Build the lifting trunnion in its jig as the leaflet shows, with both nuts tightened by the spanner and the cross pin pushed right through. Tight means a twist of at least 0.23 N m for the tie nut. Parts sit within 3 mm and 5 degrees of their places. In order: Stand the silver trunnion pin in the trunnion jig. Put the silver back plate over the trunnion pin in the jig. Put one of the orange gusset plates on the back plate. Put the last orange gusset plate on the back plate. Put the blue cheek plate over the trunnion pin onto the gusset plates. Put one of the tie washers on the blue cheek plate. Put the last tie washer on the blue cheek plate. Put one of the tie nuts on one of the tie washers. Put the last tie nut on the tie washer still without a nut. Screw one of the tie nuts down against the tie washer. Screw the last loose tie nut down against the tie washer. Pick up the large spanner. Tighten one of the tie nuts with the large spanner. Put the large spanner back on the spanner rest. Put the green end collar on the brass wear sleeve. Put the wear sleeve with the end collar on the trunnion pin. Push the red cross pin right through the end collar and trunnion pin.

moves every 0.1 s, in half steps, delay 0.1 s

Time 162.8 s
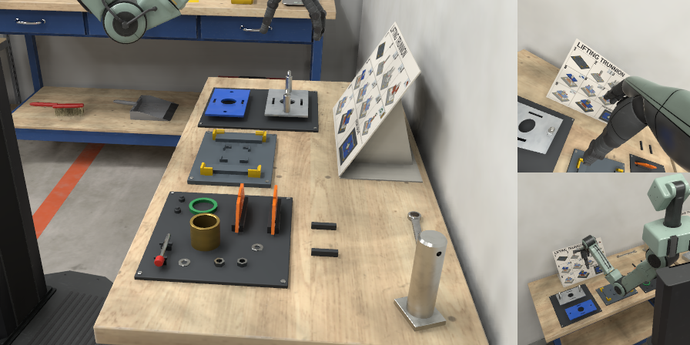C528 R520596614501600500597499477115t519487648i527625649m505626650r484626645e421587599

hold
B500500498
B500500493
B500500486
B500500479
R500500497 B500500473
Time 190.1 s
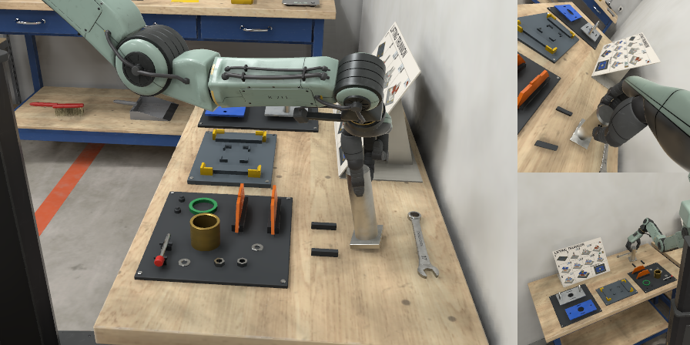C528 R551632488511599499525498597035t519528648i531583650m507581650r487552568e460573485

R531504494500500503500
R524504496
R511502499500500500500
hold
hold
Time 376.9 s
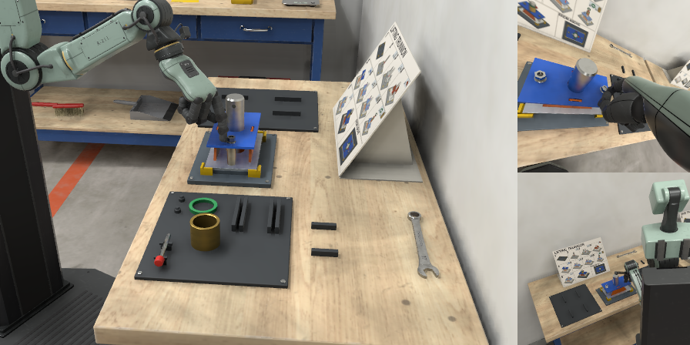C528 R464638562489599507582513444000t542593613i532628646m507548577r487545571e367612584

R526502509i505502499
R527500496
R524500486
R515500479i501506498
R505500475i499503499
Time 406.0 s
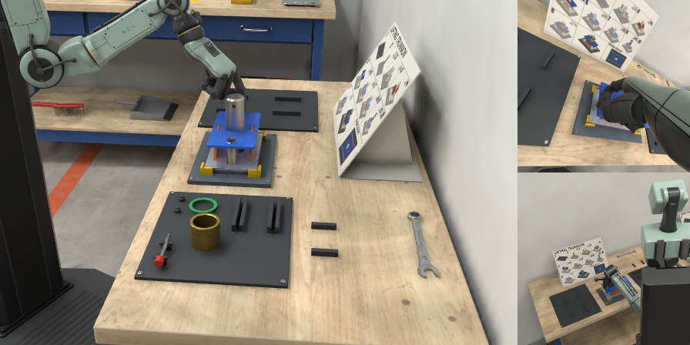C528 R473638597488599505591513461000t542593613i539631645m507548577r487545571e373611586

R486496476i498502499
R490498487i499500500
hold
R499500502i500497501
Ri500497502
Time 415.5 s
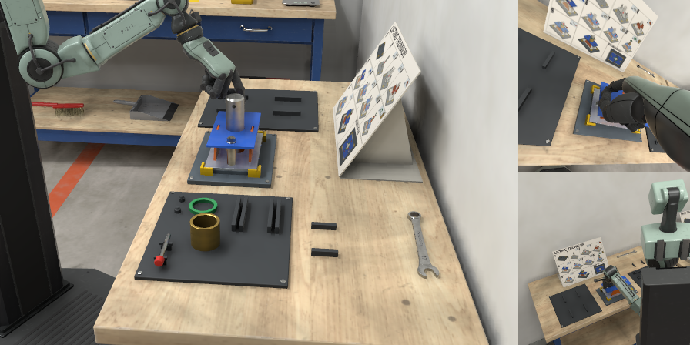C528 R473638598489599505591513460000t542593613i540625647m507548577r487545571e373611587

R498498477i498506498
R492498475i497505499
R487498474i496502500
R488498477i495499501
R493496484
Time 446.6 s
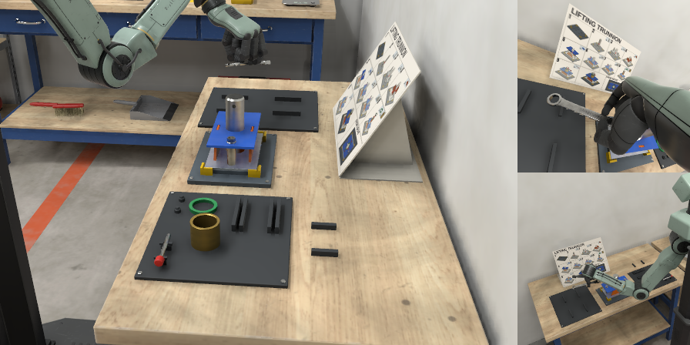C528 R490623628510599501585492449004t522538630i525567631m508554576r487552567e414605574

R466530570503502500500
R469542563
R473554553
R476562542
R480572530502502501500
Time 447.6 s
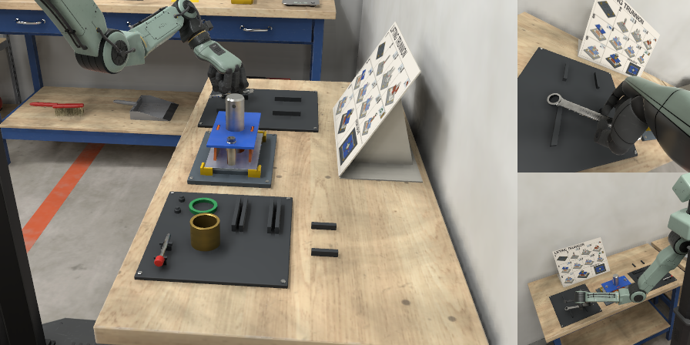C528 R480655648510599501584492447004t522538630i525567631m508554576r487552567e410601582

R497520500
hold
hold
hold
R500500500501500498500
R497500500504504501500
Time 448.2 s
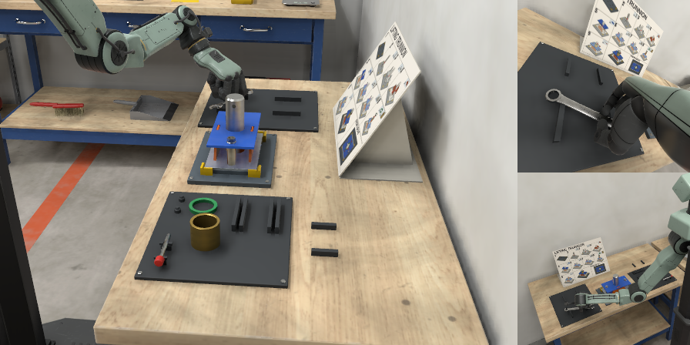C528 R480658648510599502584492447004t522538630i525567631m508554576r487552567e410602582

R492502504507508504500
R493502505510510503500
R493504505510510503500
R495506503506506502500t501509495i501495498
R497508503
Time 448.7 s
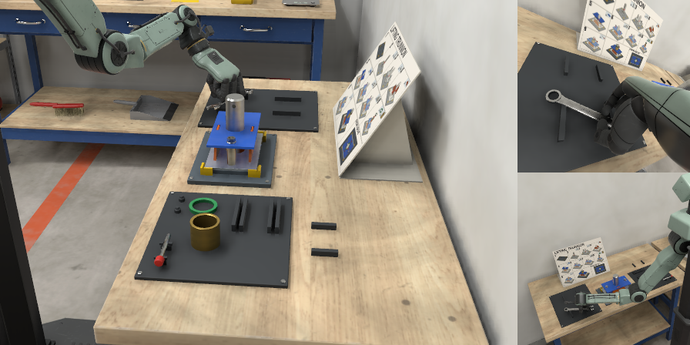C528 R478659650508599509580499440004t522538629i525567631m508554576r487552567e410602582

R499508502
R498508499500502500500
R500498500500500500500
hold
hold
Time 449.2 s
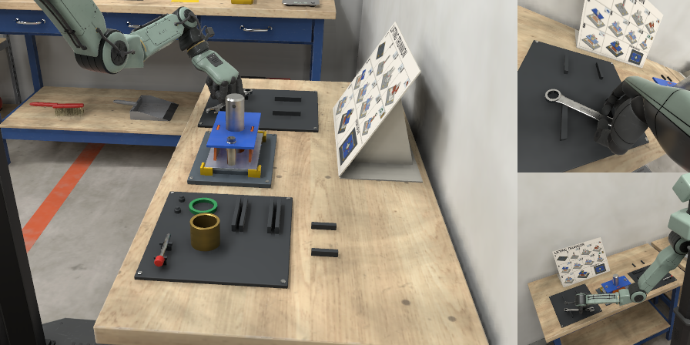C528 R478660650508599509580499440003t522539628i525568632m508554576r487552567e410601582

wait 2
R498500499
Rt501506497
Rt500503499i500497499
Rt500499500i500501500
hold
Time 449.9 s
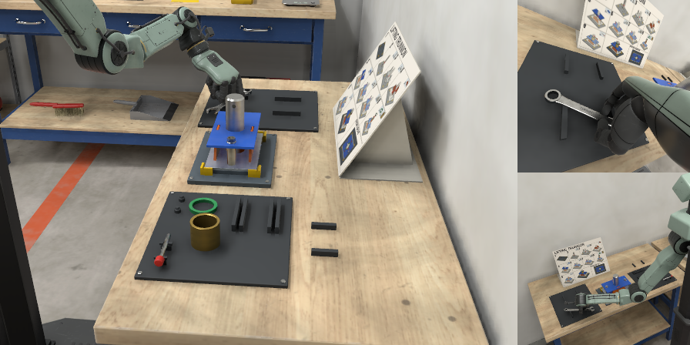C528 R478660650508599509580499440004t522538629i525568632m508554576r487552567e410602582

Rt500499500i500501500
Rt500498500i500501500
Rt500497500i500503500
Rt500495500i499506499m500500502r500499502
Rt500493500i498510499m500499507r500498506
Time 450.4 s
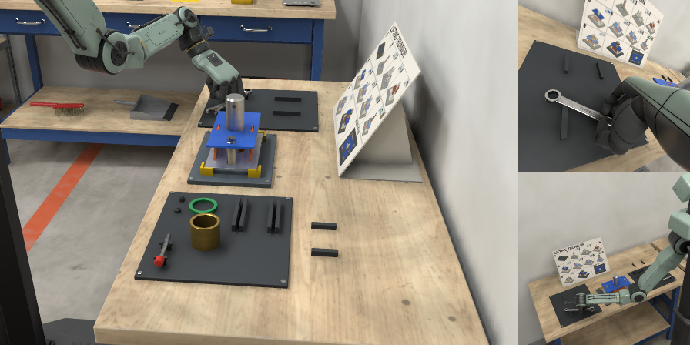C528 R478660650508599509580499440009t522535628i524572632m508554577r487552567e410601582

Rt500496500m500500507r500499506
Rt500499500m500500507r500499507
Rt500502500i500501499m500500506r500499506
Rt500502500m500499505r500498505
R501488498r500499503
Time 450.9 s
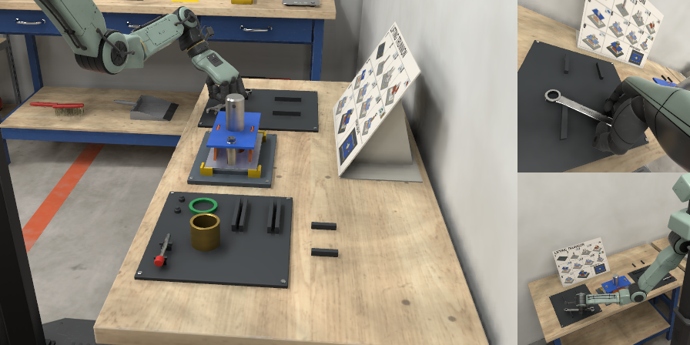C528 R478660650508599509580499440015t522532628i523580630m508553588r487549578e410601582

R501470498m500500502
R500462500
R499466502500502500500
R499478502
hold
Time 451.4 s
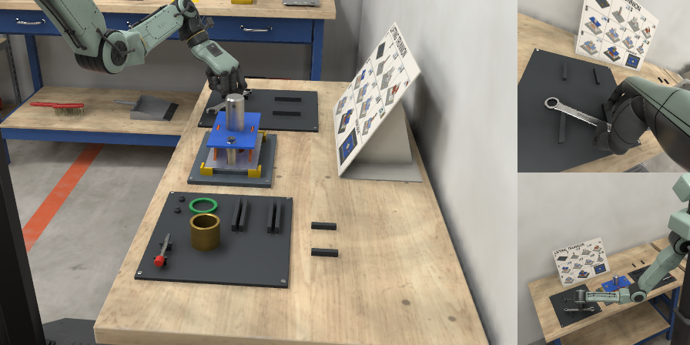C528 R478652650508599509579499439014t522533628i523580630m508552590r487548579e410601582

R500498500
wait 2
R500500500t500499503i500502504m500500502
Rt501490513i500513515m499502518
Rt500473520i501530519m498519543
Rt501462515i503534513m499557553
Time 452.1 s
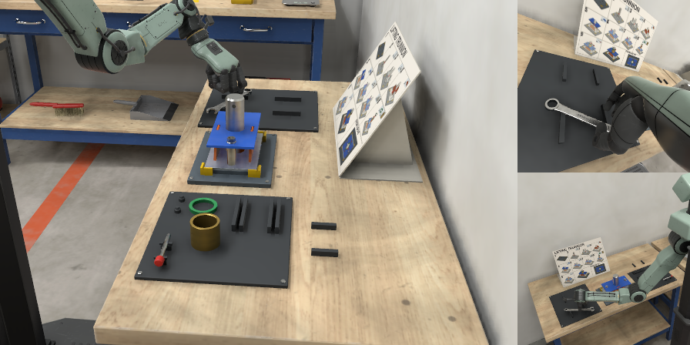C528 R478652650508599509579499439026t523526638i523590643m507553603r487548579e410601582

Rt500470506i506524504m501560537
Rt497483499i507510500m502544513
Rt497492498i505506498m502523501
R500500500m501512500
hold
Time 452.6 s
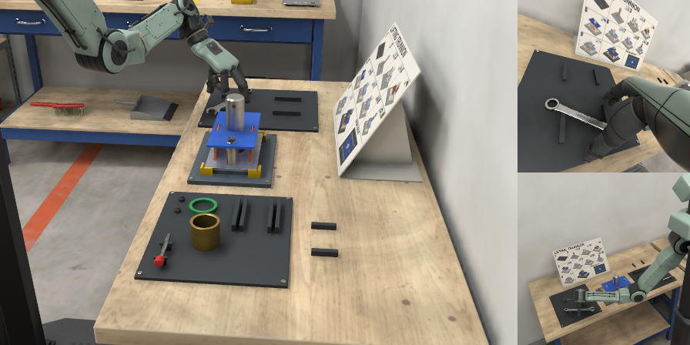C528 R478652650508599509579499439115t520488648i531623650m508622650r487548579e410601582

hold
hold
hold
R500498500500492500500t500508501i500493501m500497499
R500496500500484500500t500511501i500489501m500493499
R500496497500476500500t499513501i500488501m500491500
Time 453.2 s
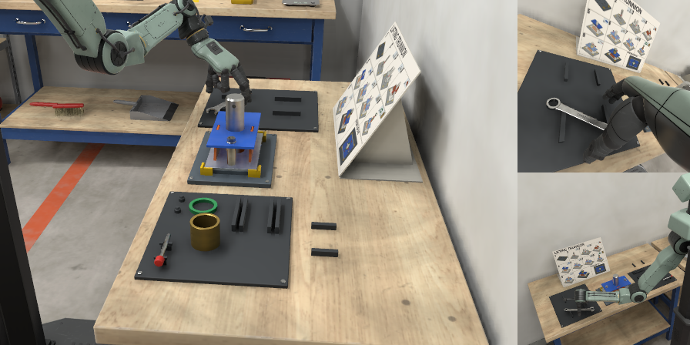C528 R478652650508599509583499444106t520494649i531618650m508622649r487548579e410602581

R501496498500468500500t499511500i500490500m500490500
R500498500497464500500t500510500i500490500m500490500
R502498501497464500500t500510500i500490500m500489500
R502498501500464500500t500511500i500490500m500489500
R500498500500464500500t500511500i500490500m500489500
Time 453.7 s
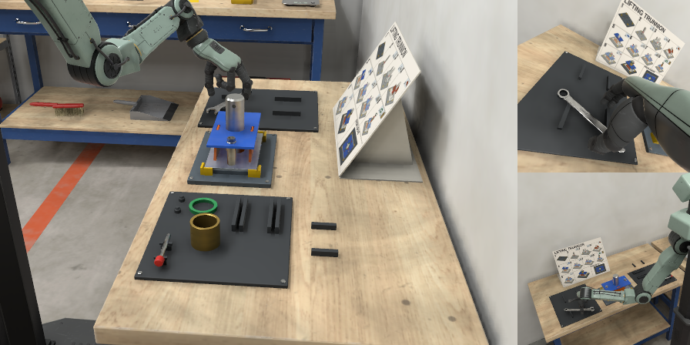C528 R478651650504599510597499474072t519511649i531601650m508605650r487548579e407607573

R500498500500464500500t500510500i500489500m500490500
R500500500500464500500t500509500i500489500m500490500
R502500501498464499500t500509500i500489500m500490500
R502500501498464499500t500509500i500489500m500489500
R502498501501462498500t500509500i500495500m500489500
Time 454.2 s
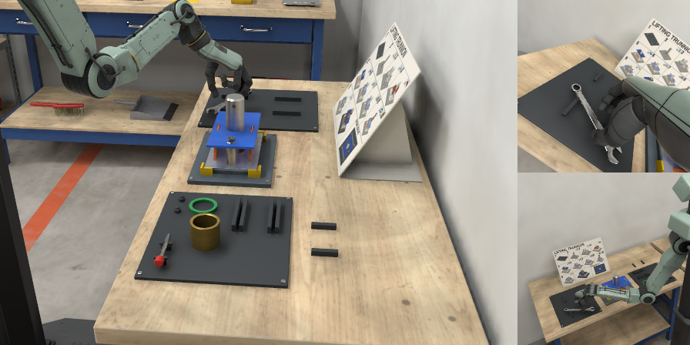C528 R478651651501600509600498510040t519527649i531583650m508588650r487548579e406611566

R503500500501462498500t500503500i500497500m500496500
R500500500500464500500t500503500m500496500
R500500500500464500500t500503499i500497499m500499499
R500502500500464500500t500501500i500499500m500499500
R502500501500464500500t500501500i500499500
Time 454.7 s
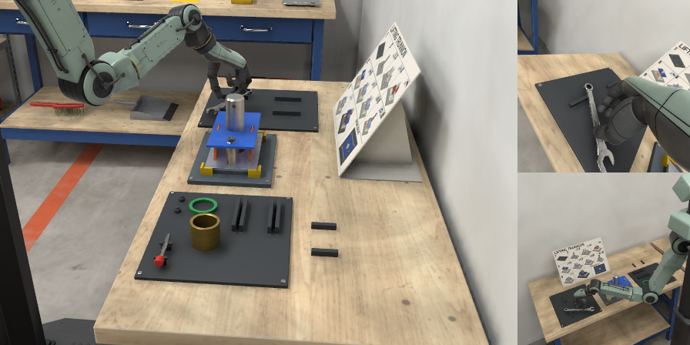C528 R478651651498600508590498544028t519533648i531579650m508581649r487548579e407612560

R502498501501464498500t500505499i500498500m500498500r500500499
R500500500500464497500t500501500i500501500m500501500r500500501
R500500500498464499500t500499500i500501500m500499500r500500501
R502500501500464500500
R502500501500464500500
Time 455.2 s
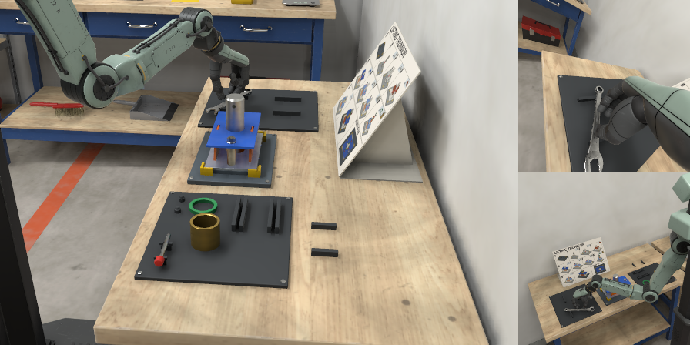C528 R478651651497600507569497573027t519533648i531579650m508580649r487548580e409612558

R500498500500462500500
R500498500500462500500
R499500502501464498500
R502500501501464498500
R502498501500464500500
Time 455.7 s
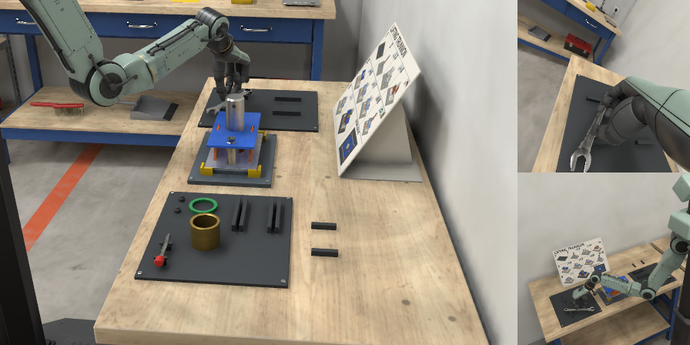C528 R478651651497600505539496592028t519533648i531579650m508580649r487548580e414611559

R501500498500464500500
R500498500500464500500
R502498501500464500500
R502498501501462498500
R500498500501464498500
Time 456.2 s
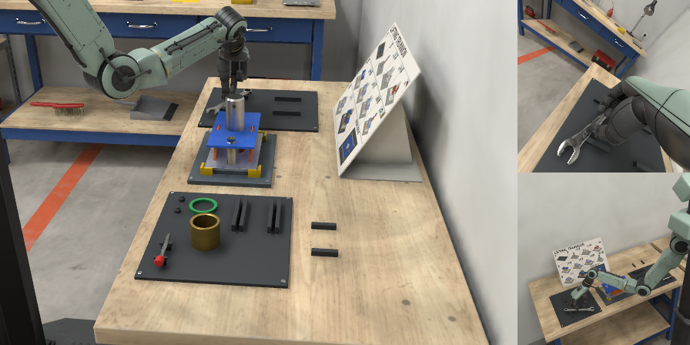C528 R479651651496600504504496600028t519533648i531579650m508580649r487548580e421607562

R500498500500464500500
R500500500500464500500
R500498500501464498500
R500500500500464500500
R500500500500464500500
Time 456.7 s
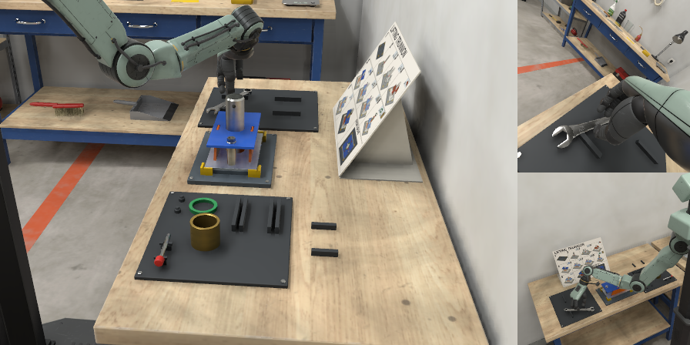C528 R479650652496600503469496595028t519533648i531579650m508580649r487548580e430601567

R500500500501464498500
R503500500501464498500
R502498501500464500500
R502498501500462500500
R500500500500462500500
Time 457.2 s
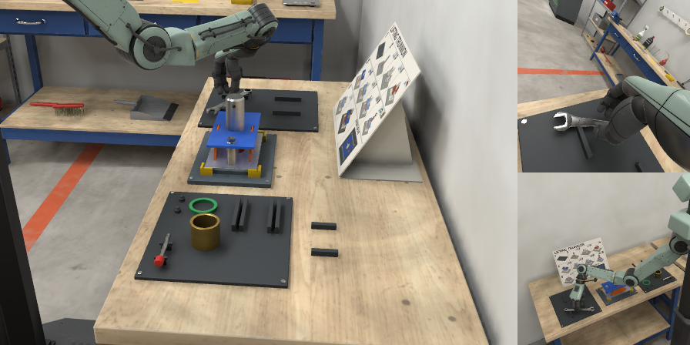C528 R479650652496600503437495578028t519533648i531579650m508580649r487548580e438593575

R499500502500464500500
R499500502501466498500
R500502500501468498500
R500504500500476500500
R500504500500484500500
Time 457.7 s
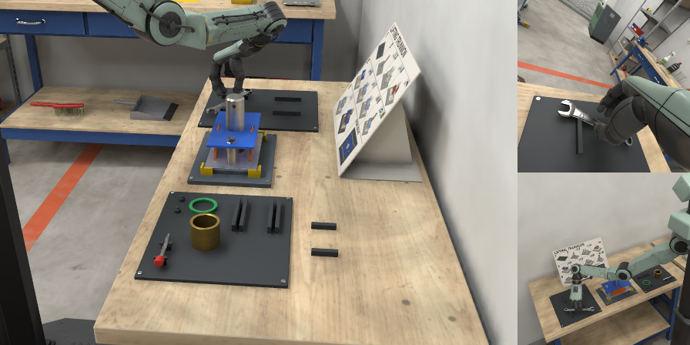C528 R479651652496600503417495555028t519533648i531579650m508580649r487548580e445582582

R500502500500492500500
hold
hold
hold
R497508500500494500500
R496518499499490502500
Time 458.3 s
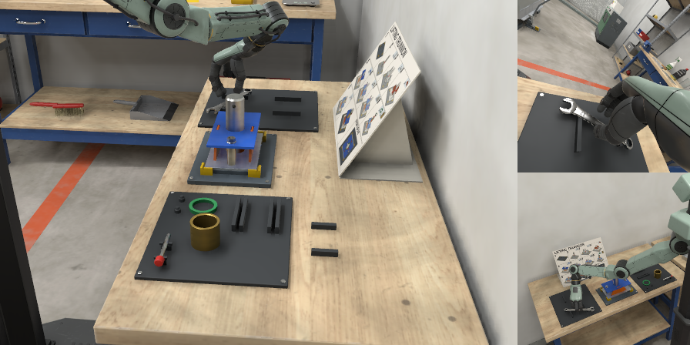C528 R479652652496600503414495552028t519533648i531579650m508580649r487548580e447579584

R497524500497492500500
R502528501
R502518501
hold
hold
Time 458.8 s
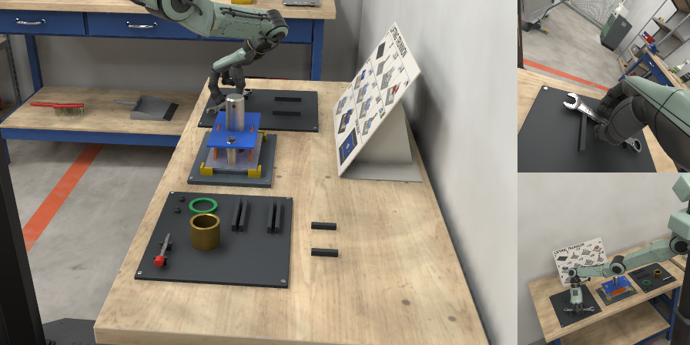C528 R479657652495600501412495547028t519533648i531579650m508580649r487548580e450571588

R503500497
R504500495
hold
hold
Rt500501500i500499500m500499500
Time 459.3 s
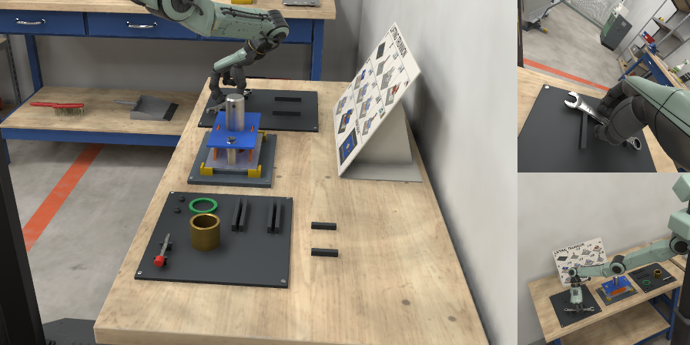C528 R479657652495600501412495547028t519533648i531579650m508580649r487548580e450571588

Rt500504500i500495500m500496500
hold
Rt500504500i500495500m500496500
Rt500503500i500495500m500496500
Rt500503500i500501500m500496500
Rt500504500i500502500m500496500
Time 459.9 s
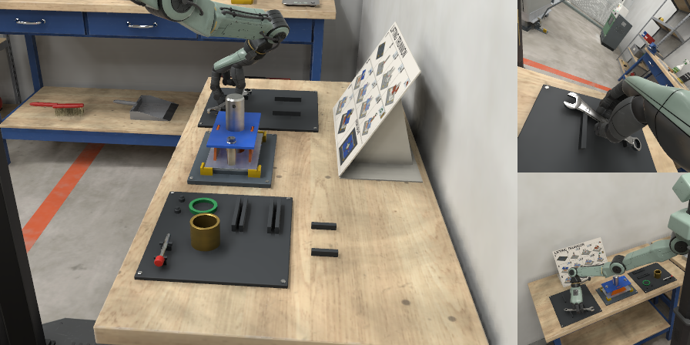C528 R479657652495600501412495547016t520538649i531573650m508573650r487548580e450571588

Rt500499500m500496500
Rt500504499i499496499m500498499r500500499
Rt501514496i499491498m499494497r500500497
Rt502524492i498488496m499491495r500500496
Rt503525491i498489496m499490495r500500496
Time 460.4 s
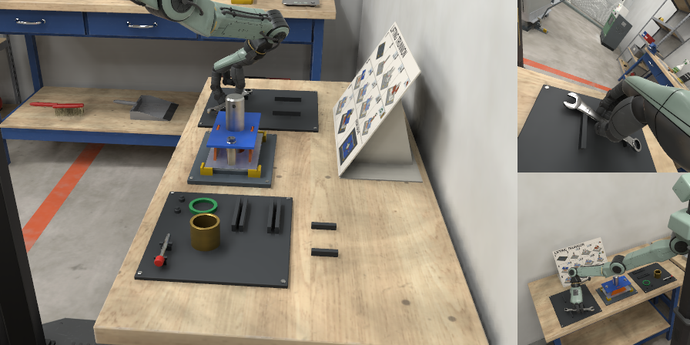C528 R479657652495600501412495547013t519540648i531572650m508571649r487548578e450571588

Ri498488496m499489495r500500497
Rr500500497
Rr500500497
Rm500489495r500501497
Rr500501497
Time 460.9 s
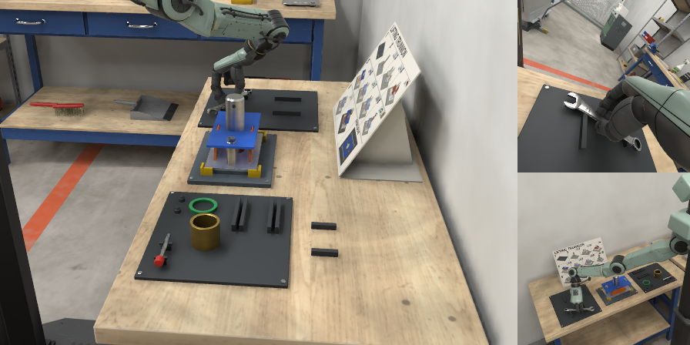C528 R479657652495600501412495547012t520541648i530572650m507571649r487549572e450571588

hold
Rr500501497
R501498498
R500488500
R500480500r500502499
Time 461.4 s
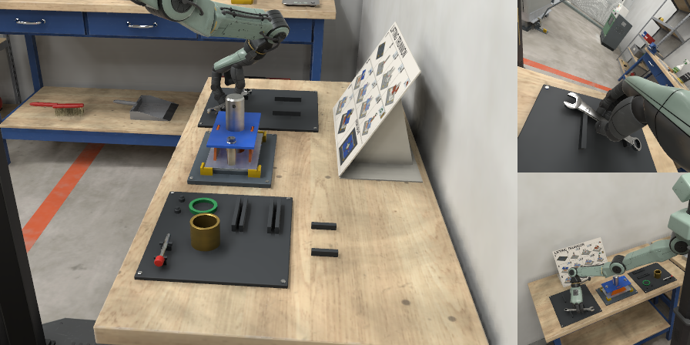C528 R479657652495600501412495547012t520541648i530572650m508571649r487550568e450573587

R500476500
R501476498
R500486497
hold
hold
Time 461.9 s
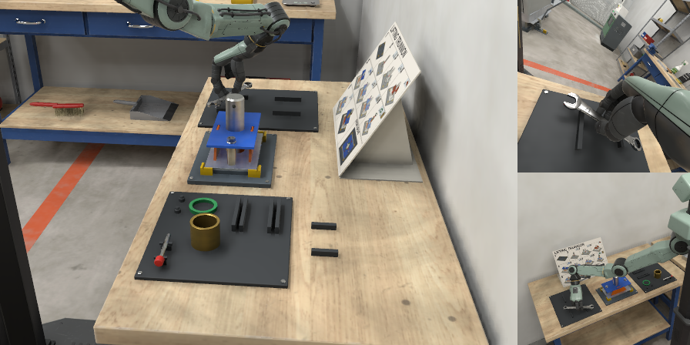C528 R479652652496600501412496547012t520541648i530572650m508571649r487552567e448576585

R506490489500506500500
R515480476502512501500
R524474461502522501500
R533470447500528500500
R532470441500532500500
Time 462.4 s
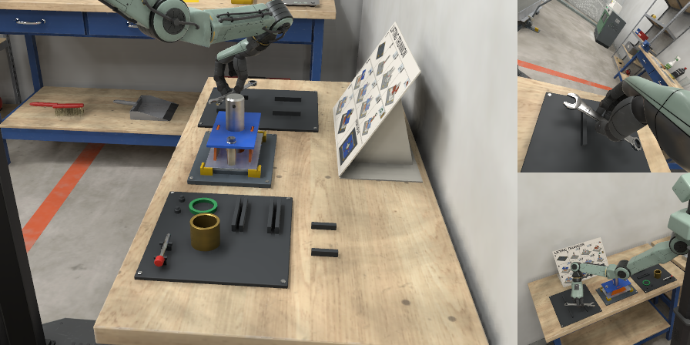C528 R484648645495600502419495558012t520541648i530572650m508571649r487552567e446586576

R532472441502534501500
R534472440502534501500
R535472438500534500500
R533476437499534502500
R531480437500534503500
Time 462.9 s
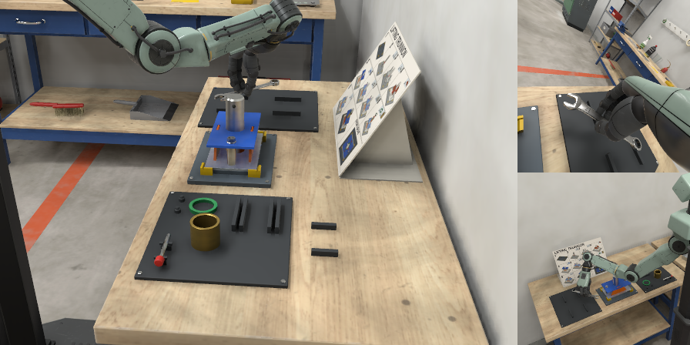C528 R493640629497600505442494581012t520541648i530572650m508571649r487552567e442596561

R533484437500534500500
R538488438500534500500
R539488439500534500500
R537488442500534500500t502523492
R537488442500534500500
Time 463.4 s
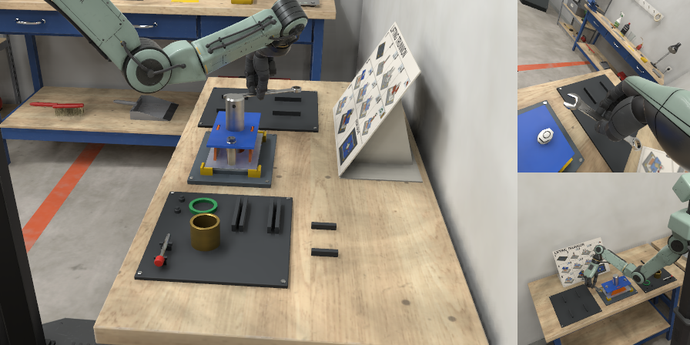C528 R503636611497600507472493596012t520541648i530572650m508571649r487552567e439602550

R536494439500534500500
R536500439501534498500
R534504443501532498500
R528514450500528500500
R520522462498522499500
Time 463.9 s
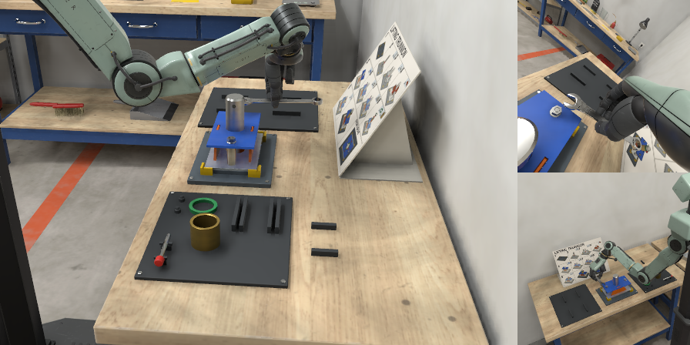C528 R514636594500600508506492599012t519541648i530572650m508571649r487552567e436605541

R509526479498512499500
R502520494
R500510500
hold
hold
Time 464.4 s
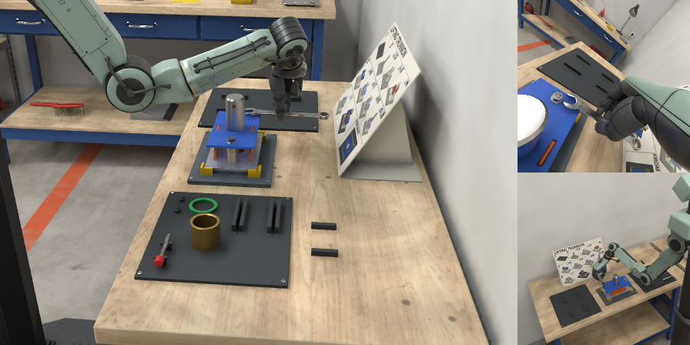C528 R515640592501600508511492599012t519540648i530572650m508571649r487552567e435606540

R494502498500502497500
R491504495500504497500
hold
R498500499
hold
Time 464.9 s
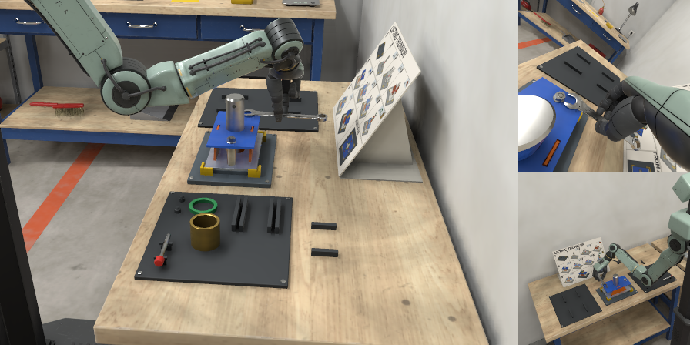C528 R514641591502600508513492599012t519541648i530572650m508571649r487552567e432607540

hold
hold
R497496500
R494496501499498502500
R494498501
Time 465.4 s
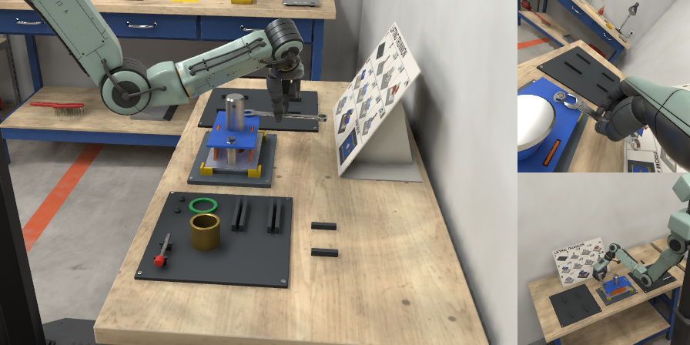C528 R514641591502600508512492599012t519541648i530572650m508571649r487552567e432607540

R494498501
R492496501
R492496501
R491500498
R491502498
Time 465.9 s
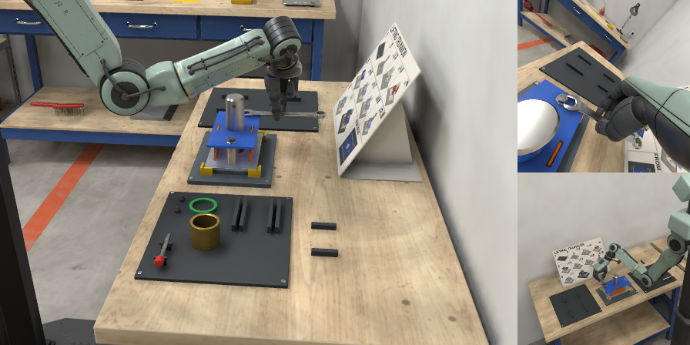C528 R513640591502600507512493599012t518540648i530571650m508571649r487552567e431608540

R500498500500500500500
hold
hold
hold
hold
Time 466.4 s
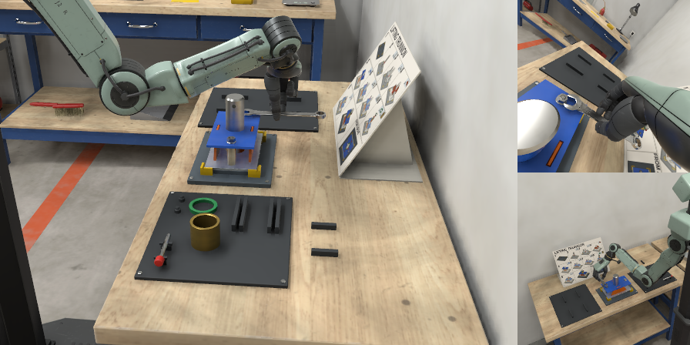C528 R513640591502600507512493599012t519540648i530571650m508571649r487552567e432608540

R497500500
R497500500
R502500501500500503500
R503500500500502503500
R501498498500504503500
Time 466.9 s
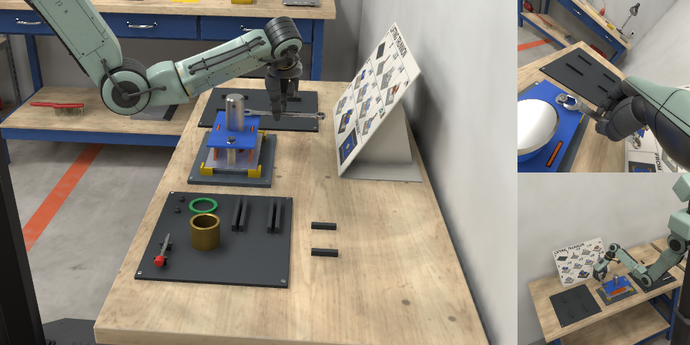C528 R513641591500600507512493599012t519540648i530571650m508571649r487552567e432607540

R498496499
R498496499500502500500
R496498499
R493500499
R490500500
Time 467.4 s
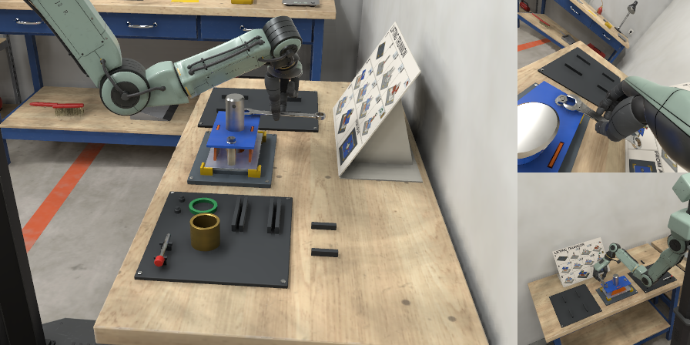C528 R512640591500600507514493599012t518540648i530571650m508571649r487552567e431608540

R490500500
R498498499500500500500
R500498500
R497498500
hold
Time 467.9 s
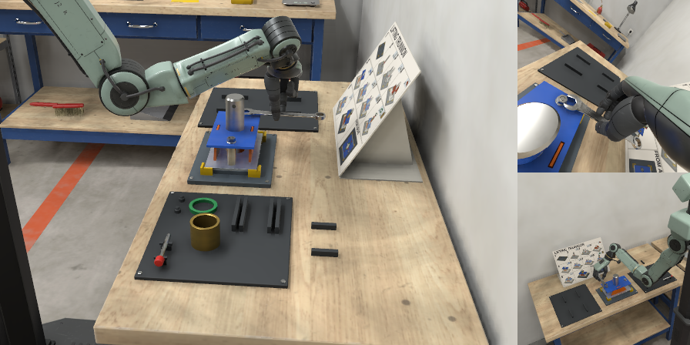C528 R512640591500600507515493599012t518540648i530571650m508571649r487552567e431608540

hold
Rt505523492
R497500500
R499500502499500502500
R502500504
hold
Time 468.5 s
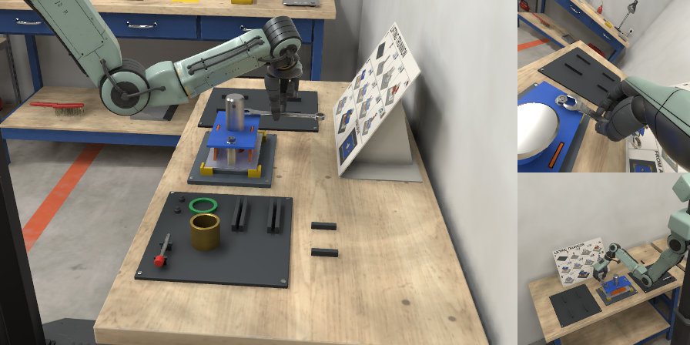C528 R513641591500600507514493599012t519540648i530571649m508571649r487552567e432608540

R499500502502502501500
R496500499
R494500498
R493498499
R490500500
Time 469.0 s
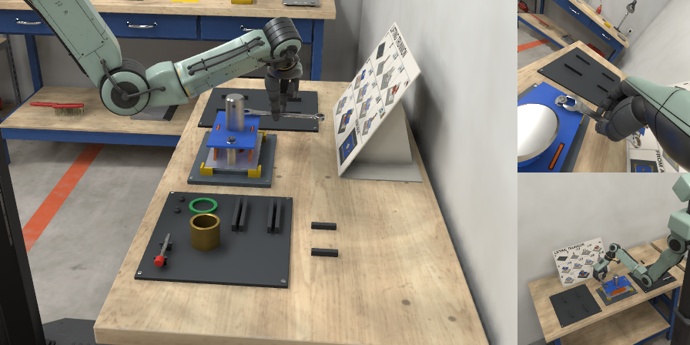C528 R512641591499600507515493599012t519540648i530571649m508571649r487552567e431608540

R490500500
R493498499
R494498498
R491498498
R488498498
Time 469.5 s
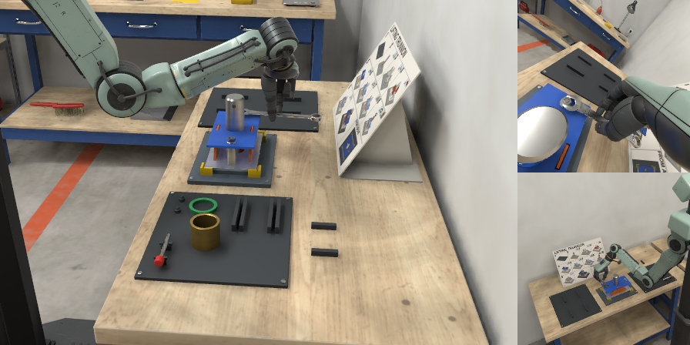C528 R510641591499600507515493599012t519540648i530571649m508571649r487552567e429609539

R488498498
R488498498
R491500498
R491500498499500502500
hold
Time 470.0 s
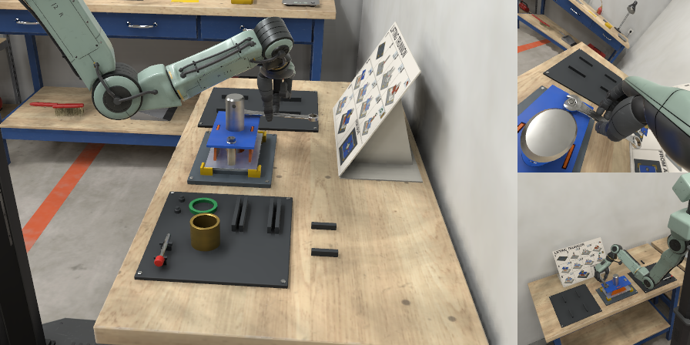C528 R508640590499600507515493599012t518540648i530571650m508571649r487552567e428610539

hold
R497498500500500500500
hold
hold
hold
hold
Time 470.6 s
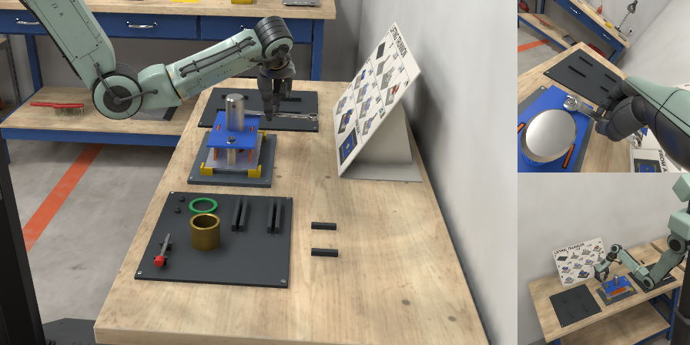C528 R508640590499600507516493599012t519540648i530571650m508571649r487552567e428610539

hold
R496500499500502500500t506524492
R494500495500508500500
R493500489499514502500
R494500488499516502500
R494500488502518501500
